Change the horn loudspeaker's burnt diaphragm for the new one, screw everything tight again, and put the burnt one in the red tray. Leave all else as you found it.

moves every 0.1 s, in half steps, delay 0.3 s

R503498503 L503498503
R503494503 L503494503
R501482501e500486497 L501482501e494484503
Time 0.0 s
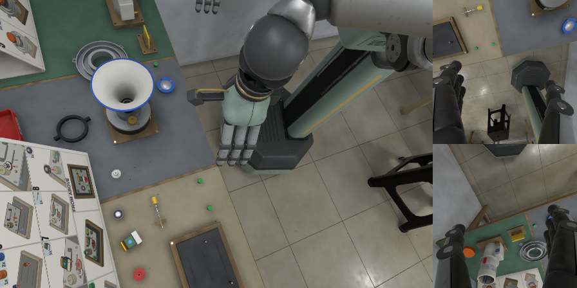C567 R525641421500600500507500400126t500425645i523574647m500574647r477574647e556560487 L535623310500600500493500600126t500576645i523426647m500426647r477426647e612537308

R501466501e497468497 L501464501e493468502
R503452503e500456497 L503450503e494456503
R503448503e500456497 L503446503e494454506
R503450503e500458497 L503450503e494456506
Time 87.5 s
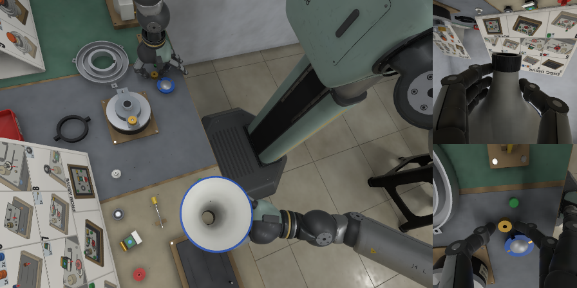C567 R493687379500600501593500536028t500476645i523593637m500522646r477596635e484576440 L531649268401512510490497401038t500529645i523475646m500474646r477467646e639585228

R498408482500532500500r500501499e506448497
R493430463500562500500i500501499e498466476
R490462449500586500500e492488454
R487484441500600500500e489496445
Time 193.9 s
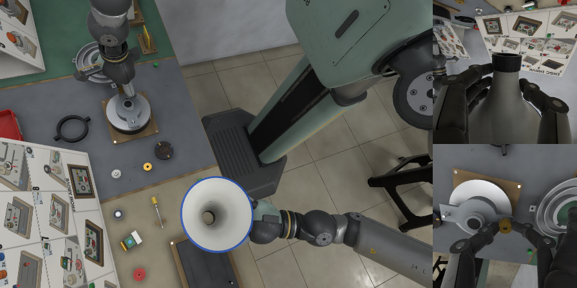C567 R474671352500600500447500585015t500483645i523595636m500516646r477592638e484558414 L531649268401512510490497401038t500529645i523475646m500474646r477467646e639585228

R503498503500604500500i500493504e497520503
R503498503500604500500i500493504
R503498503500606500500
R503498503500604500500i500496502m500484494
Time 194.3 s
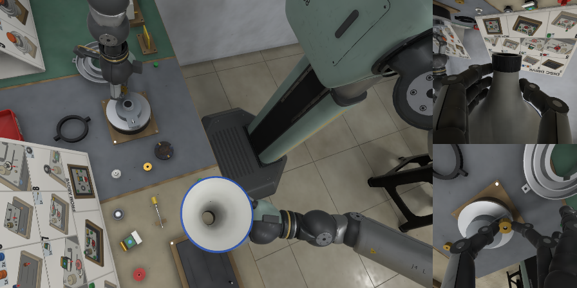C567 R474671352500600500523500597015t500483645i523586641m500516646r477586642e483564417 L531649268401512510490497401038t500529645i523475646m500474646r477467646e639585228

R503496503500604500500
R503496503500606500500e500506497
R501498501500606500500e500494497
R501498501500604500500
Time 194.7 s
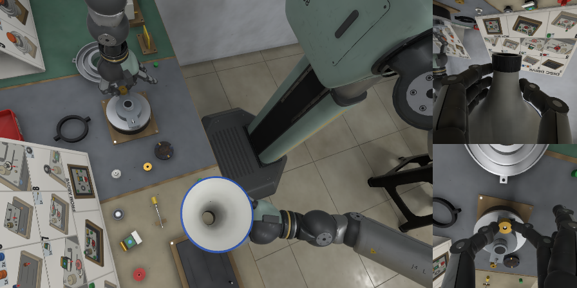C567 R474671353500600500585500553015t500483645i523580645m500516646r477586642e482569419 L531649268401512510490497401038t500529645i523475646m500474646r477467646e639585228

R501498501500606500500e500500497
R501498501499598501500t500509497m500488496r500502499
R501498501499560501500t500503499m500496499r500501500e500500500
R501498501t500499500m500501500
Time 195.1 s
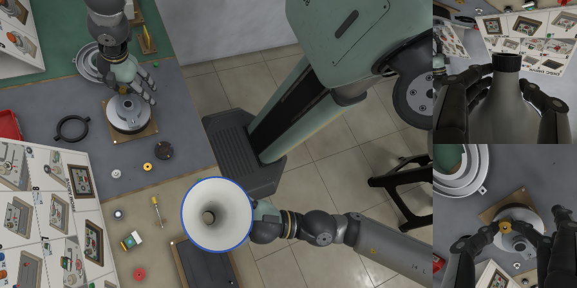C567 R474671353500600501597500477015t500483645i523578645m500516646r477586642e482570419 L532649268401512510490497401038t500529645i523475646m500474646r477467646e639585228

Rr500499500
R501498501500492500500t500499500
R501498501500456500500m500501500
R501498501500416500500t500497500i500502499m500503500r500504497
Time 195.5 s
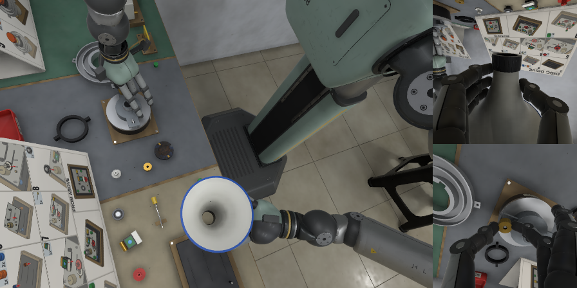C567 R474671353500600500577500436017t500482645i523578645m500517647r477586642e482570419 L531649268401512510490497401038t500529645i523475646m500474646r477467646e639585228

R503498503500398500500t500494500i500509495m500505500r500506496
R502498504500396500500t500494499i500514492m500504500r500512492e504474484
R500498503500396500500t500497499i500516490r500518487
R501498501500394500500t500499500i500515490r500515489
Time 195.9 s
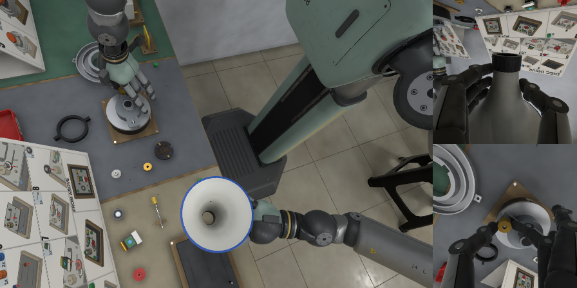C567 R474671352500600500593500464021t500480645i523578645m500518647r477581645e482568419 L531649268401512510490497401038t500529645i523475646m500474646r477467646e639585228

R501498501500394500500i500511492r500510492
R500498503500396500500
R500498503499396499500i500503498e507470484
R503498503499394499500
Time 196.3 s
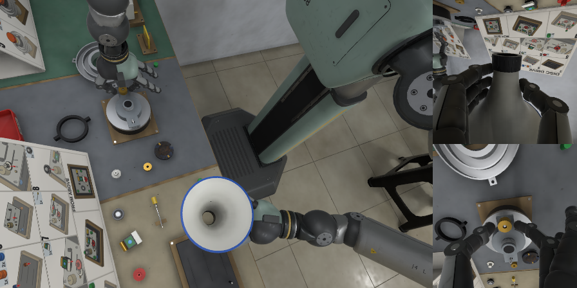C567 R475671352500600500592500540029t500475645i523596635m500522647r477592638e483563416 L532649268401512510490497401038t500529645i523475646m500474646r477467646e639585228

R503498503499396501500i500501499r500512490
R503500503499396501500e501496496
R500500503500396500500i500502498r500509492
R500500503500394500500r500502498e500502497
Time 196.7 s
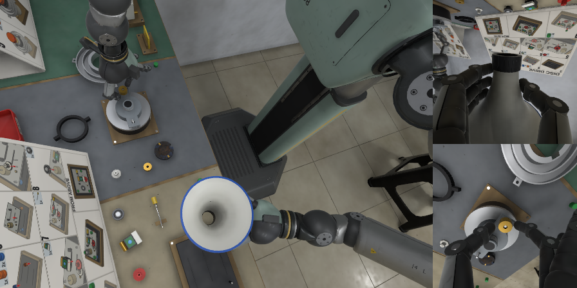C567 R474671352500600500536500593029t500475645i523601630m500522647r477593637e484557413 L531649268401512510490497401038t500529645i523475646m500474646r477467646e639585228

R503498500500394500500e500502497
R504500501500396500500t500501500m500498500e497510503
R501498501500396500500t500505500i500502498m500495500
R500498503500402500500t500505500
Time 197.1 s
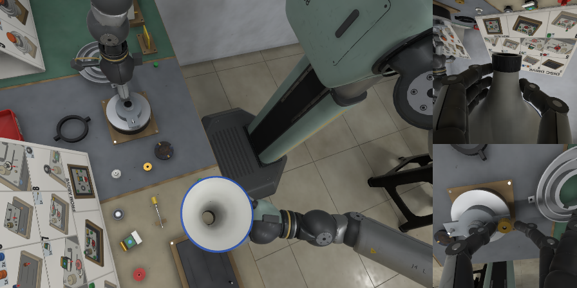C567 R474671353500600500460500592027t500477645i523601631m500522647r477603629e485555413 L531649268401512510490497401038t500529645i523475646m500474646r477467646e639585228

R500498503500438500500t500505500m500495500
Rt500505500i500502498m500495500
Rt500505500m500500499
Rt500502499m500495498
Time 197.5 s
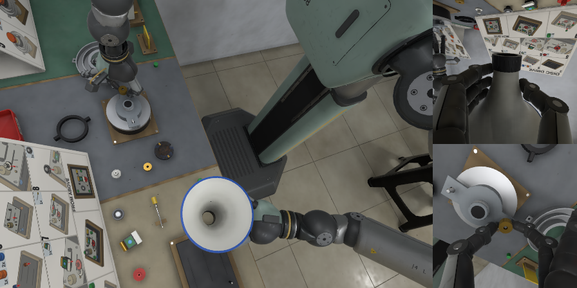C567 R475671352500600500408500538021t500480645i523601631m500519647r477602629e485554412 L532649268401512510490497401038t500529645i523475646m500474646r477467646e639585228

R500498503500508500500t500506497i500499500m500488495r500496503
R500498503500544500500t500510496i500497503m500481493r500494505
R503498503500582500500t500511496i500494505r500494505
R503498503499602501500t500511496i500494504r500494505
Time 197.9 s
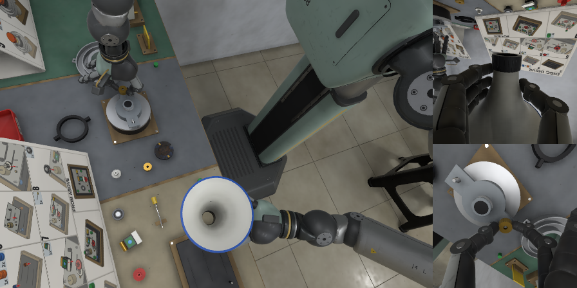C567 R475671352500600500405500530018t500482645i523600631m500518647r477602629e485554411 L532649268401512510490497401038t500529645i523475646m500474646r477467646e639585228

R503498503499606501500i500494504r500494505
R503498503500606500500i500496503r500493505
R503498503500604500500i500493504r500493504
R501498501500604500500
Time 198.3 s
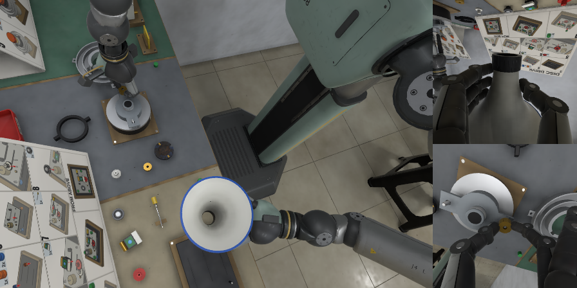C567 R474671352500600500431500573015t500483645i523594637m500516646r477596635e484558414 L531649268401512510490497401038t500529645i523475646m500474646r477467646e639585228

R501498501500606500500i500497502r500494503e496524507
R501498501500604500500i500496502r500493504
R501498501500604500500
R503498503500606500500i500498501r500494503e497520509
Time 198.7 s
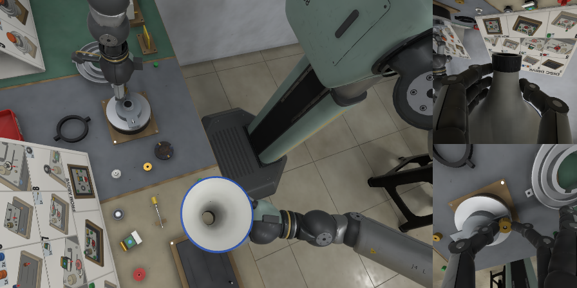C567 R474671352500600500503500600015t500483645i523586642m500516646r477587640e483564417 L531649268401512510490497401038t500529645i523475646m500474646r477467646e639585228

R503498503499606501500i500498501
R503500503500606500500e500508497
R501500501500606500500e500502494
R501498501500604500500
